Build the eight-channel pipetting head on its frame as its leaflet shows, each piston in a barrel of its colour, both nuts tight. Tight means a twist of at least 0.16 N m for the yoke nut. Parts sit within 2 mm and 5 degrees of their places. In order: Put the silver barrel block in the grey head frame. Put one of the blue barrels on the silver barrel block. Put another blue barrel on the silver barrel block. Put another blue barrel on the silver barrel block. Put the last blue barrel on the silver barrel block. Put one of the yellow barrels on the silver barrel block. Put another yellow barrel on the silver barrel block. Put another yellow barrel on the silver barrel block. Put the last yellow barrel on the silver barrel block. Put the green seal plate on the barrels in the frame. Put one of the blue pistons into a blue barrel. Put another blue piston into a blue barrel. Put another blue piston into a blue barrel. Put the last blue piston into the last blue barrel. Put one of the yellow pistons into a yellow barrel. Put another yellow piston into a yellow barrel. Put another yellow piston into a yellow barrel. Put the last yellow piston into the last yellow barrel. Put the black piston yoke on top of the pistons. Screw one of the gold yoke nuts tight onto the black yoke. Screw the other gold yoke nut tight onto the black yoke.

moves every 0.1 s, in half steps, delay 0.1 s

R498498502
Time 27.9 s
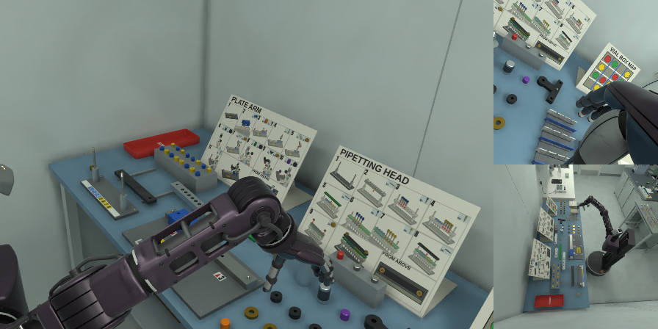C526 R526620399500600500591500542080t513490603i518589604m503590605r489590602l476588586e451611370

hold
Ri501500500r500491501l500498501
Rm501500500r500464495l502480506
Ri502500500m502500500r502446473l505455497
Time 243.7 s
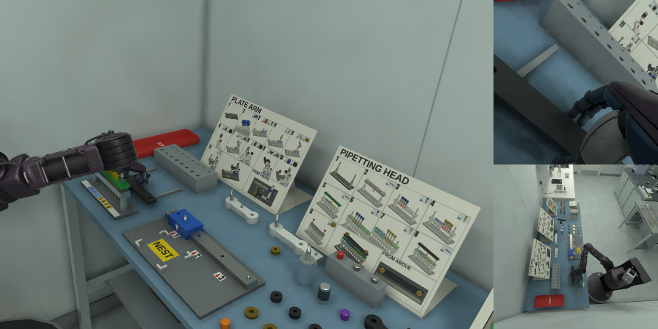C526 R412688582500600500576500565044t513511604i520568606m505568605r491534555l482533550e421621509

hold
Rt500506500i499494499m500495500
hold
hold
Rt500504500i500495500m500495500
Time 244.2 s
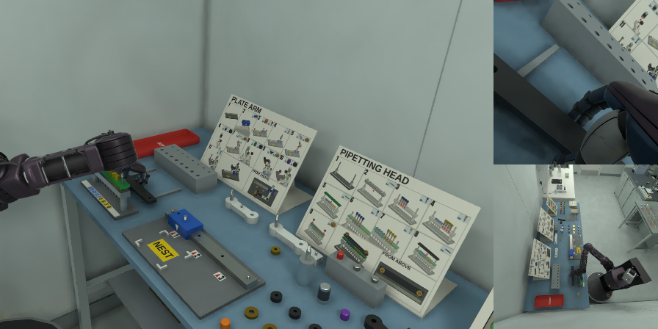C526 R412688582500600500576500565037t513514604i520563605m505564605r491534555l482533550e421621509

Rt500504500m500496500
Ri500496500m500495500
Rt500499500i500501500m500498500
Rt500504499i500498499
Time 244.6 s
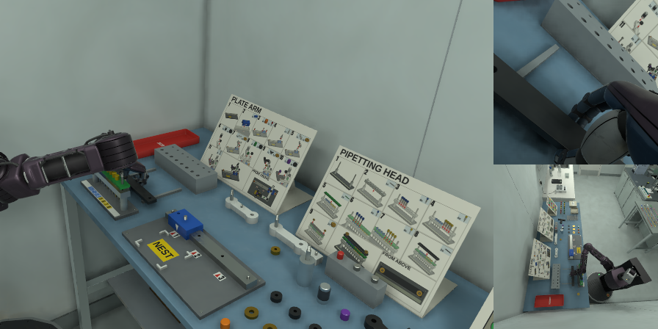C526 R412688583500600500576500565030t513517605i520560605m505560605r491534555l482533550e421621509

Rt501509498i500496499m500497499r500500498l501500498
hold
R498498500500498500500m500496499r500500497
Rt500508499i499496500l501500498
R498492502r500500498
R498480502r500500498l500500498
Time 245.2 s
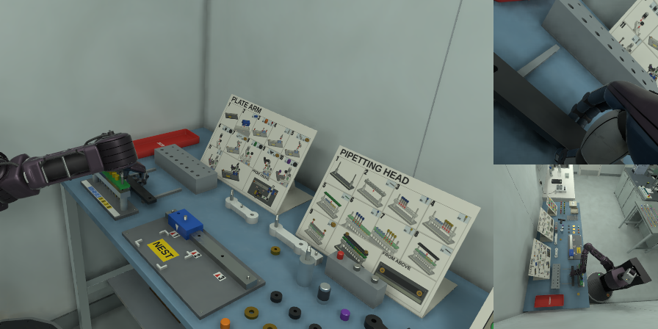C526 R412688582500600500576500566028t513519604i520560605m505560605r492533552l483533547e421621508

R498466500m500495498r500500498l500500498
R498456500
R498460500t501508498r500500498l500501498
R498476500
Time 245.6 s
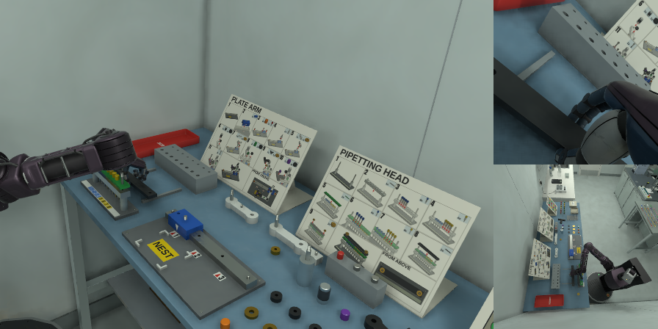C526 R412683582500600500576500566028t512518605i520559606m505559605r492533550l482533545e420619507

hold
Rm500496499r500501499l500501499
hold
R496496501
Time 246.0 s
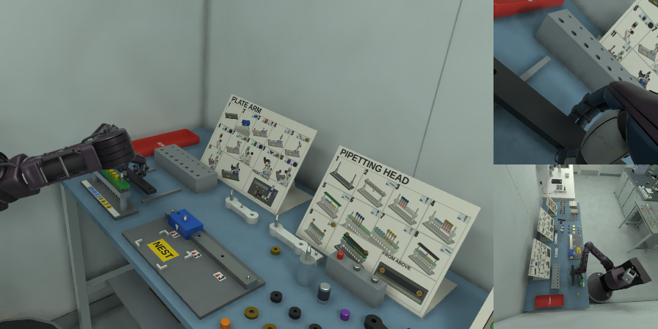C526 R412680582500600500576500565028t513518604i520559606m506559605r492533549l482534544e420618506

hold
R492486497r500501499l500501499
R486466488e494484483
R477440479502500500500e488472472
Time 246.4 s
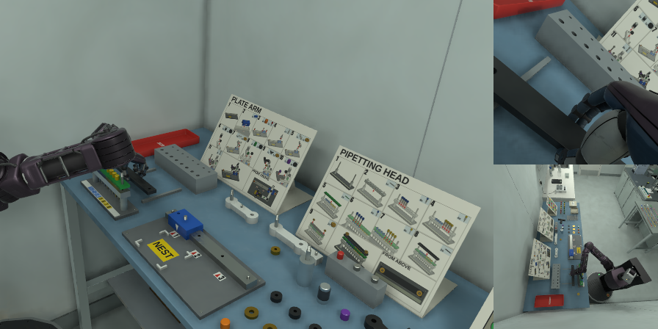C526 R412680582500600500576500565028t513519604i520559606m506559605r492534548l482535543e420617506

R466418471
R460406468504500501500r500501499
R458402466e479464461
R457406464502500500500e470452457
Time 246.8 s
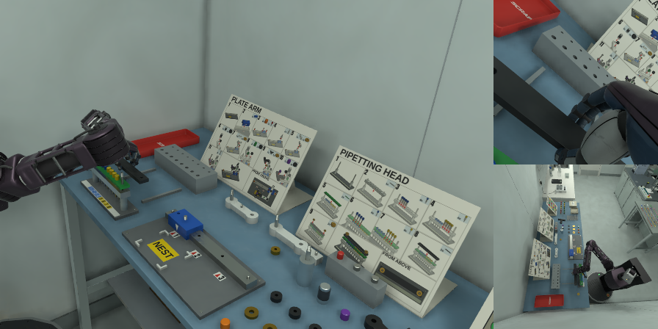C526 R406665577499600502576499565028t513519604i520559606m506559605r492535547l481535543e417611500

R449416459502500500500e468454457
R453448461502500500500e479474465
R465492473502500502500e495496481
R482518487e503506494
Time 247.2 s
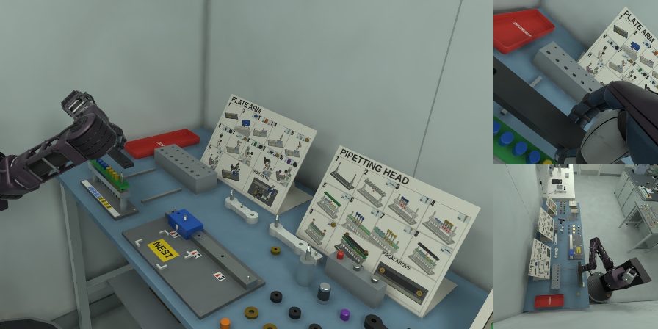C526 R397650570500600504576497565028t513519604i520559606m506559605r492536547l481536543e412604492

R492516497e502504498
R496504499
hold
hold
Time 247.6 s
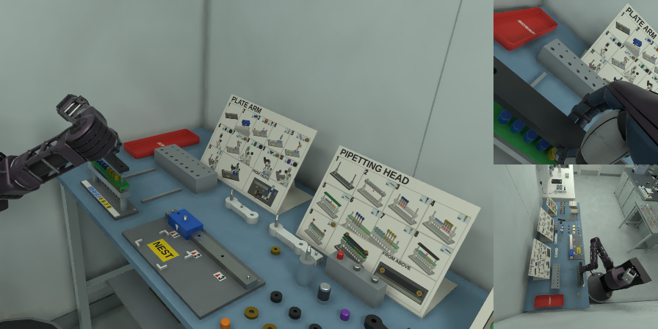C526 R395652568498600505576498565028t513519604i519559606m506559605r492536547l481536543e412604491

R498504502498498498500
R498510502499498496500
R498512502
R498508500
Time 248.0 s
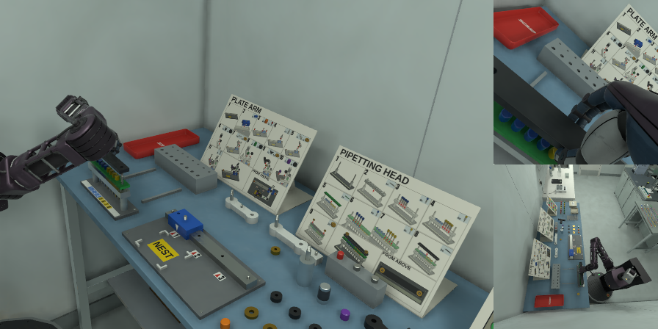C526 R395653568500600504575498566028t513519604i519559606m506559605r492536547l481536543e412604492

R498510500
R498510500
R498508502
hold
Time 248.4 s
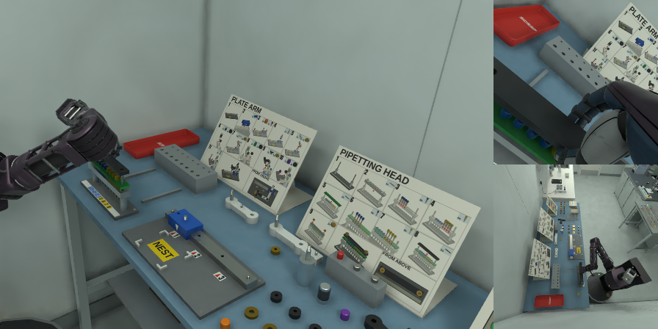C526 R395656568500600504575497566028t513519604i519559606m506559605r492536547l481536543e413605492

R496498499
hold
hold
hold
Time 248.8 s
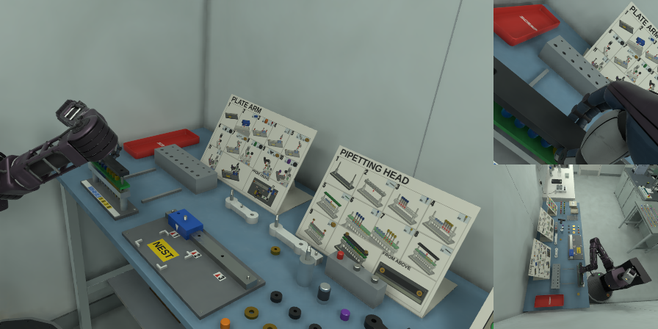C526 R395656568500600504575497566028t513519604i519559606m506559605r492536547l481536543e413605492

R498504502
R500510502
R502510500
R502506500
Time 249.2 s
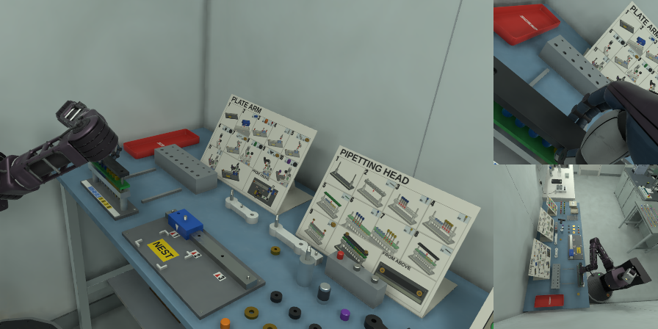C526 R395658568500600504575497566028t513519604i519559606m506559605r492536547l481536543e413606493

R496502499
R490502501t499508499i500496499m499496499
R492502499
R498500498
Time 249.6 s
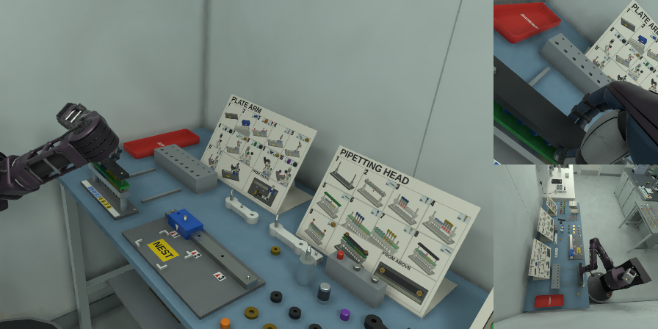C526 R395659568500600504575497566028t513518604i520559606m506559605r492536547l481536543e413606493

R500500500
R499500506
hold
R498502500
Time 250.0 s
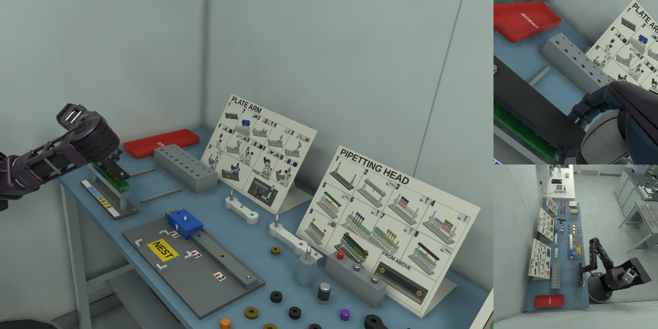C526 R395659568500600504575497566028t512518605i520559605m505559605r492536547l481536543e413606493

hold
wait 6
R496498499
hold
hold
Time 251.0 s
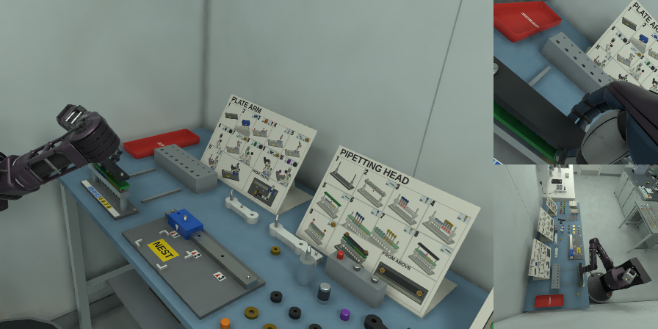C526 R395660568500600504575497566028t512518605i520559605m505559605r492536547l481536543e414606493

R498504500498500502500
R498508502
R498508502
hold
hold
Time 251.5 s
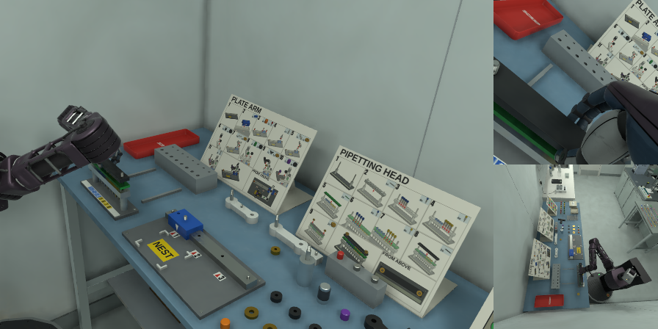C526 R395661568499600503575499566028t512518605i520559605m505559605r492536547l481536543e414607494

hold
R498500500t501504499i500498499m500498499
R496496499500498500500t500501500i500500501m500499500
R493476505t500498500i500502500m500502500
R488454514500496500500t500496500i500504500m500504500
R470454542498486500500t500492500i500507500m500509500r500500501l500500501e477460531
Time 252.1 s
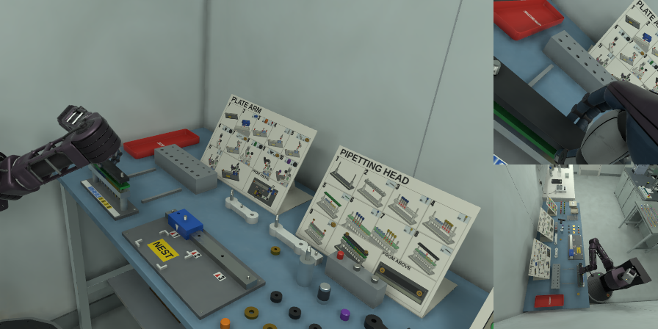C526 R395660568499600503575499567030t512517605i520560606m505560606r492536547l481536543e414606494

R453466574498476500500t500494500i500507500m500507500r500498505l501498503e473452563
R442478593498470498500i500504500r500499504l501498505e472456585
R440484599500468498500r500498504l500499503e473468589
R438496596500468498500r500500504l500498503e473480591
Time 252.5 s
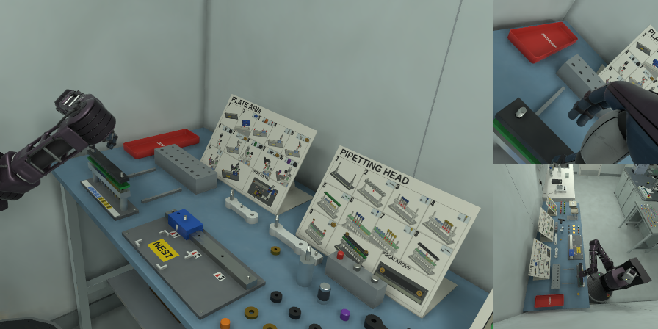C526 R387652580499600501565499576044t512511605i520567606m505568606r492534550l482534545e409597505

R440512593500468500500r500499504l500499502e475494591
R448542580500472500500r500501503l501499502
R456570569500476500500r500500502
R461590559500480500500l500500501
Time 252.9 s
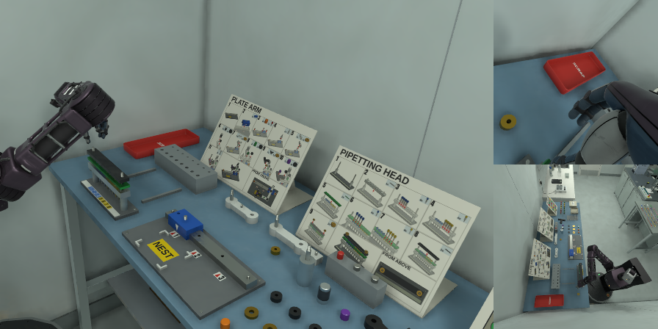C526 R376654599500600500547500588044t512510605i520567606m505568606r492534554l482532548e404595523

R464592555500482500500l500500501
R469578546502484500500e491536565
R477558533502488500500
R488532516
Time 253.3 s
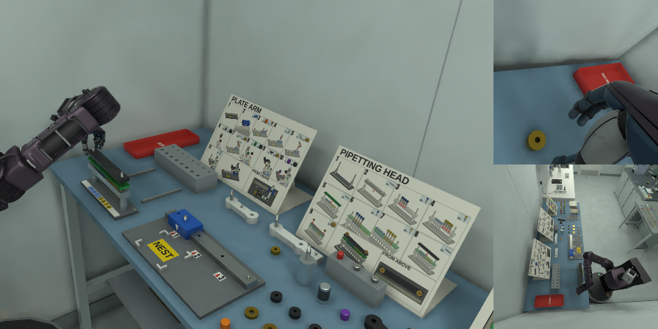C526 R369672610500600500535500594044t512510605i520567606m505568606r492534555l482532550e402603539

R493514505
hold
hold
hold
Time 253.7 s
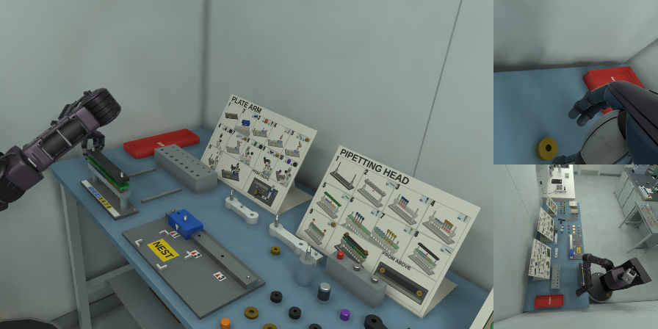C526 R367676612500600500533500594044t512510605i520567606m505568606r492534556l482532550e401605543

R498516500
R500534500
R500546500
R498546500
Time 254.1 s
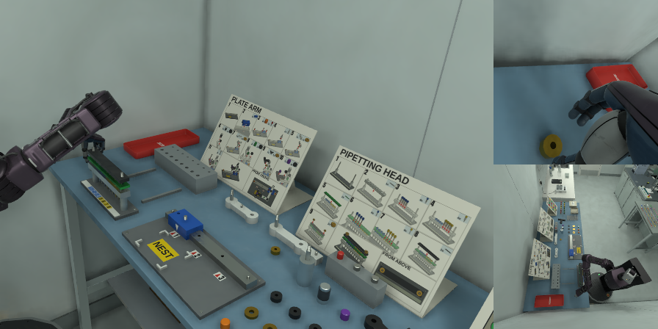C526 R368680612500600500533500594044t512510605i520567606m505568606r492534556l482532550e402607544

R496544499
R496540499
R498526498
hold
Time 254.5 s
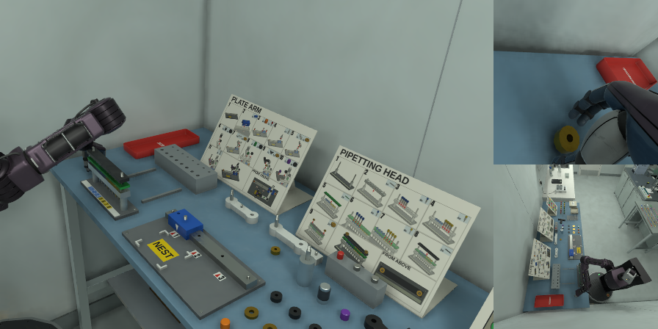C526 R368689612500600500533500594044t512510605i520567606m505568606r492534556l482532550e403613547

R498500500
hold
hold
Rt500505500i500495500m500495500
hold
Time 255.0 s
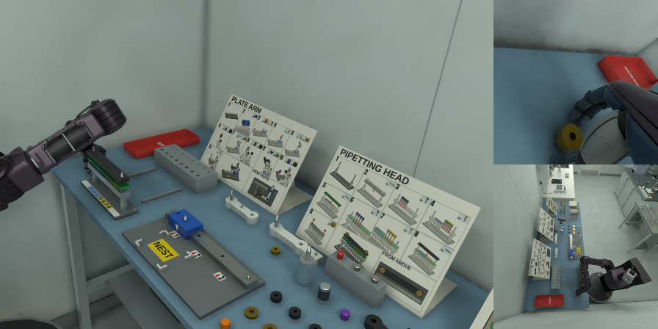C526 R368689612500600500533500594044t512510605i520567606m505568606r492534556l482532550e404614548

Rt500505500i500495500m500495500
Rt500505500i500494500m500495500
Rt500504500i500494500m500495500
Rt500505500i500494500m500494500
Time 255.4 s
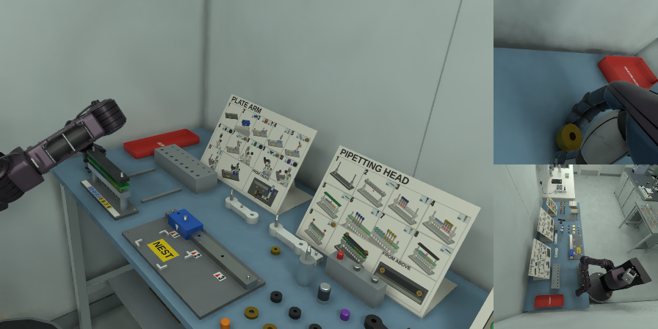C526 R368689612500600500533500594032t512516605i520560606m505561606r492534556l482532550e403614548

Rt500505500i500494500m500494500
Rt500505500i500494500m500494500
Rt500503500i500496500m501494500
Rt501504499i500498499m500498499
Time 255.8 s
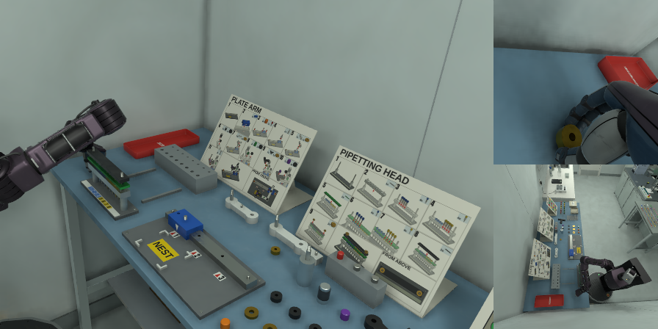C526 R368689612500600500533500594023t512520605i520555606m505555606r492534556l482532550e403614548

Rt501509498i499496498m500497498r500500499l500501499
Rt501514496i499495498m500496497r500500497l501500498
Rt501514496i499494498
Ri499493499m500494498l501500498
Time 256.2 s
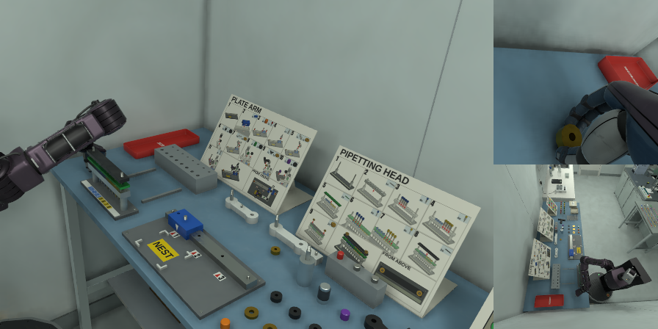C526 R368689612500600500533500594021t512521604i520555605m505555605r492534554l482533548e404614548

R498494500i499492498r500500498l500500498
R498486500r500500498e495484495
R498474500r500500498l500500498
R496466499
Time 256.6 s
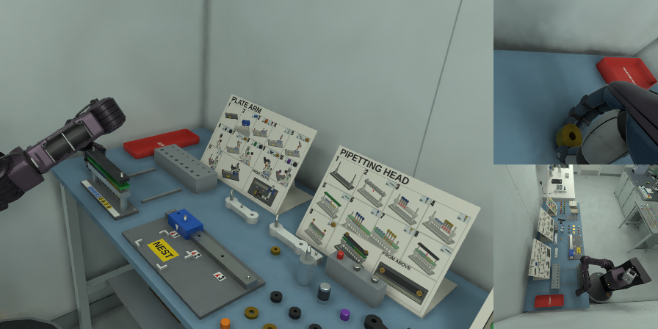C526 R368688612500600500533500594020t512521604i521554606m505555605r492534551l482533546e403613547

R496468499t502513497r499500498l500501498
R498484500
hold
Rr500501498l500501499
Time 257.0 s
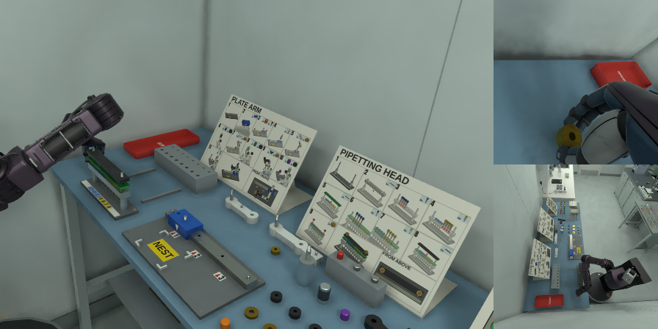C526 R368683612500600500533500594020t513521604i521554606m505555605r491534549l482534544e402609545

hold
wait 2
Re499494506
R498500500e501490510
Re502488512
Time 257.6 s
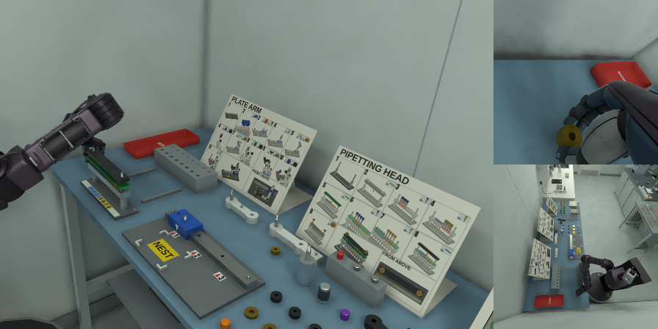C526 R368683612500600500533500594020t513521604i521554606m505555605r492535548l482534543e402609546

R496502499e502490514
Re504490515
Re504488515
Re504488515
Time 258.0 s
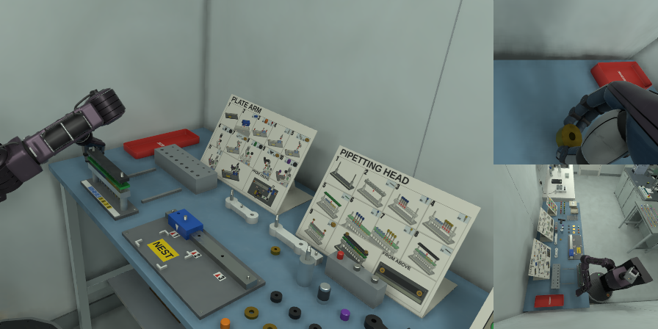C526 R368683612500600500533500594020t513521604i521554606m505555605r492535548l482534543e403606548

Re504488515
Re504488515
Re502490512
R498498500e501492510
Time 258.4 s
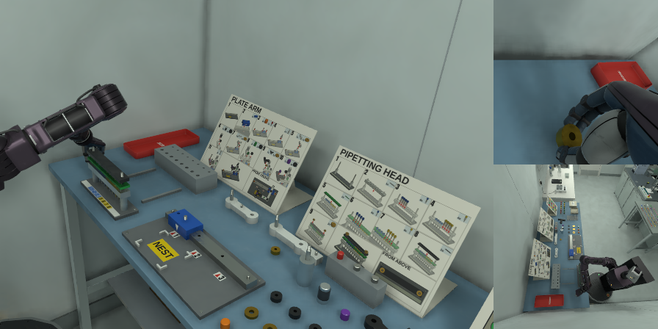C526 R368683612500600500533500594020t513521604i521554606m505555605r492535548l482534543e404604551

Re501492508
hold
Re501496504
hold
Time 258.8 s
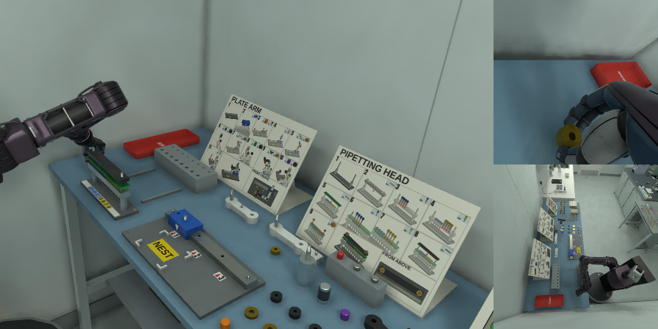C526 R368683612500600500533500594020t513521604i521554606m505555605r492535548l482534543e404602553

hold
hold
hold
R499484494500490500500
R502470488500480500500
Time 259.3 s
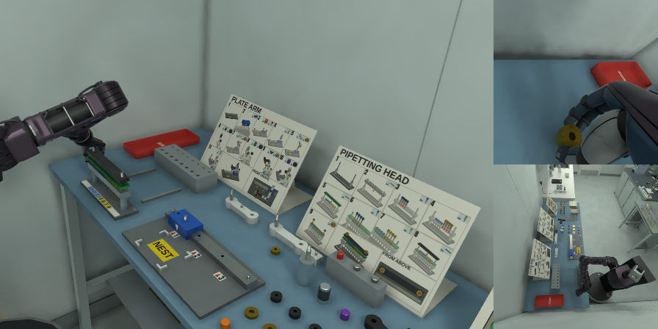C526 R368683612500600500533500594020t513521604i521554606m505555605r492535548l482534543e404602553

R507456481500470500500
R507450477500462500500e530476442
R508446475500458500500e529476437
R508446475500458500500e527476437
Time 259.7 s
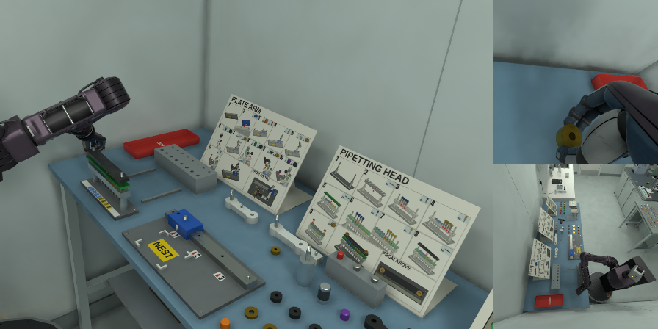C526 R369676609500600500515500599020t513521604i521554606m505555605r492535548l482534543e408597545

R507446477498458498500e525480441
R507446477498458500500e522490443
R507446477498458500500e516484446
R507446477500458500500
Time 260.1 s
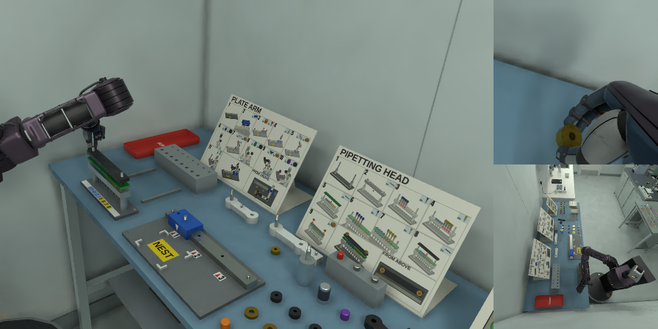C526 R371665604500600500485500599020t513521604i521554606m505555605r492535548l482534543e413593533

R507450477500458500500
R507456477500458500500
R507464477500458500500
R507472477500458500500
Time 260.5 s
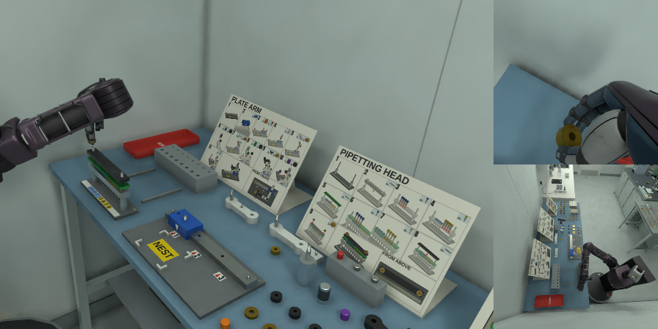C526 R373655599500600500458500591020t513521604i521554606m505555605r492535548l482534543e416591524

R507478477500458500500
R508482475500456500500
R508486475498458498500
R507488477498458498500
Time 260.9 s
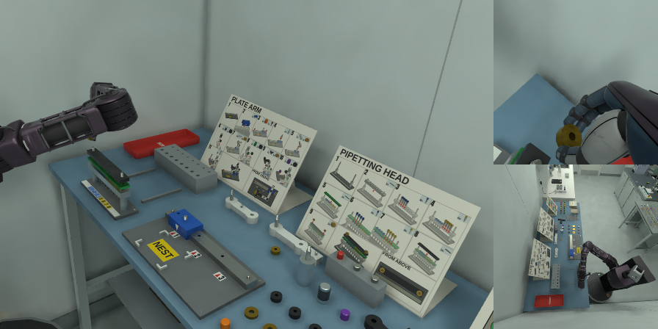C526 R375650594500600501433499574020t513521604i521554606m505555605r492535548l482534543e419598519

R507490477500458500500e507518495
R507492477500458500500e505514497
R507496481500466500500
R504498486500474500500
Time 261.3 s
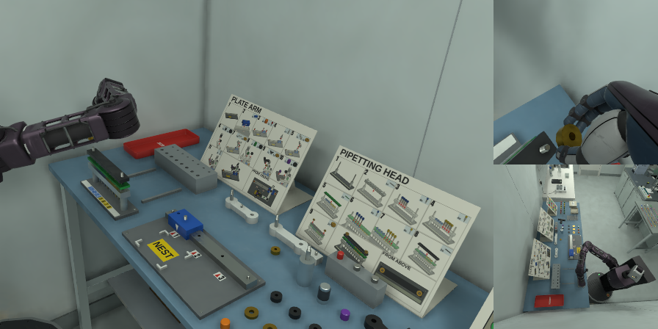C526 R377648589500600501413500549020t513521604i521554606m505555605r492535548l482534543e421603518

R501498492500486500500
hold
hold
R496500499498500500500
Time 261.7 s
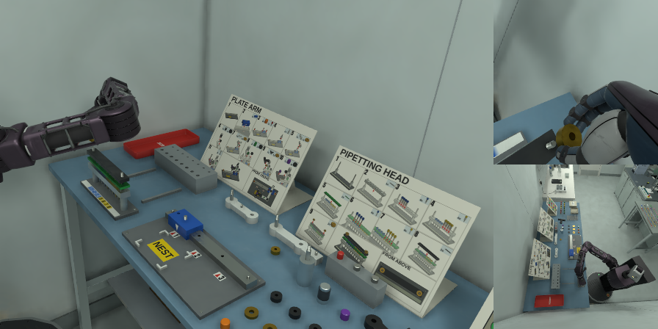C526 R378648588500600501409500541020t513521604i521554606m505555605r492535548l482534543e421603518

hold
hold
R498514500
R496528499
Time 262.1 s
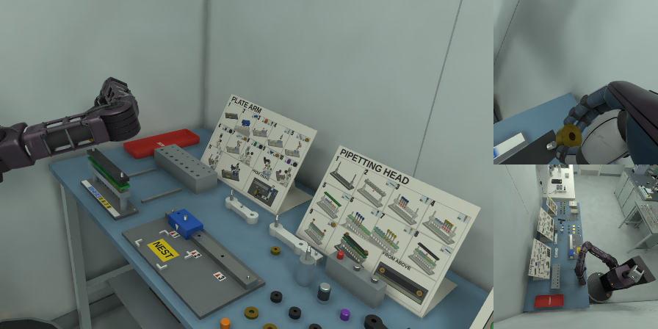C526 R378648588500600500409500541020t513521604i521554606m505555605r492535548l482534543e421603518

R496534497
R498526500
R498514500t503513497i498492498r500501499l500501499
hold
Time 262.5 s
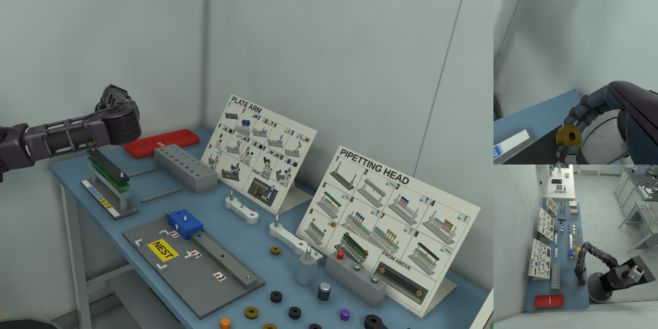C526 R378654587500600500409500541020t513521604i521554606m505555605r492535548l482534543e422606518

hold
hold
hold
hold
R498506500
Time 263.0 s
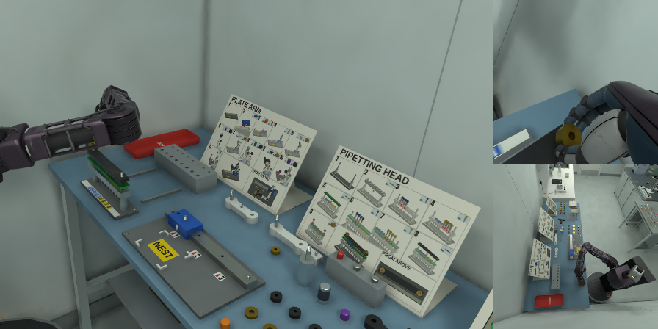C526 R378655587500600500409500541020t514522604i520555606m505555605r492535547l482535542e422607518

R498512500t501512497i498491497r500501500
R498512500
hold
hold
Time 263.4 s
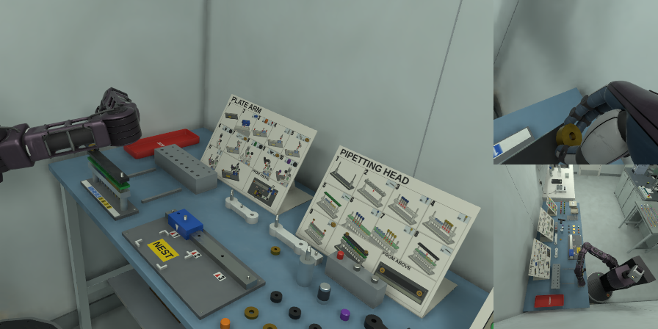C526 R378656588500600500409500541020t514522604i520554606m505555605r492536547l482535542e422607519

R498502498500544498500e500478472
R500502498500586498500
R498500498500602500500
R498500498500596502500
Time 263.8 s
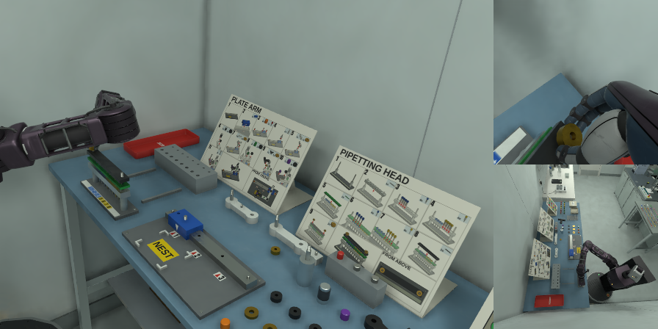C526 R378657588501600500430501571020t513522604i520555606m505555605r492536547l482535542e422603514

R498502498500592502500e490466488
R496502497500590500500e499498504
R498500498500592500500
R498500498500600500500
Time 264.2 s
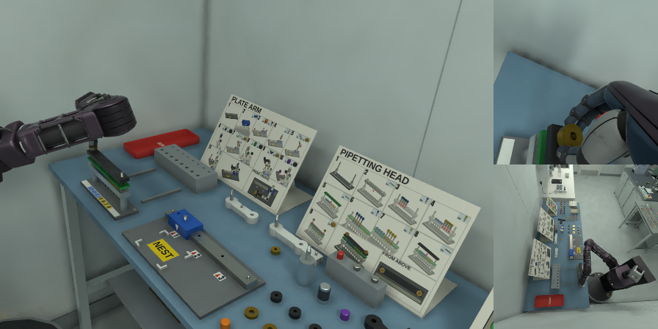C526 R378657588500600499485501599020t512522604i520555606m505555605r492536547l482535542e420598511

R496500497500610500500e473466575
R494500499500614498500e444428595
R494500499500614498500e409392602
R494500499498614498500e377380598
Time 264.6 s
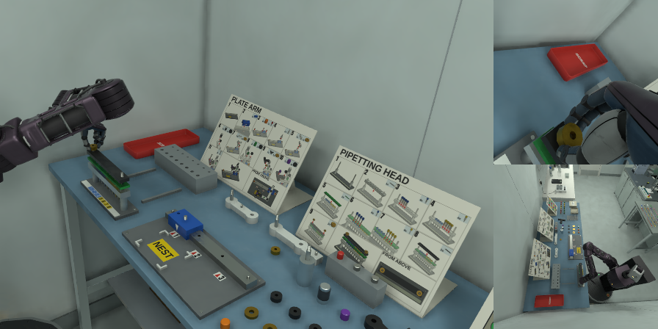C526 R378657588499600500557501582020t512522604i520555606m505555605r492536547l482535542e415591524

R496500497498616498500e358390589
R496500497498618498500e358416579
R496500497500616498500e393460568
R496500497500616498500e415486559
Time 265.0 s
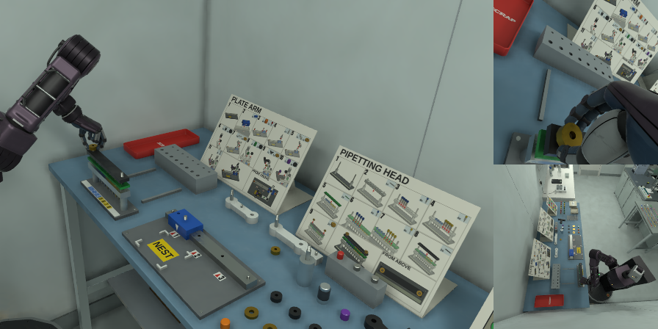C526 R378657587499600500598501518020t512522604i520555606m505555605r492536547l482535542e390570542

R496500497498616500500e426498552
R496500499498616500500e439506546
R496500501500610500500
R496500501500574500500
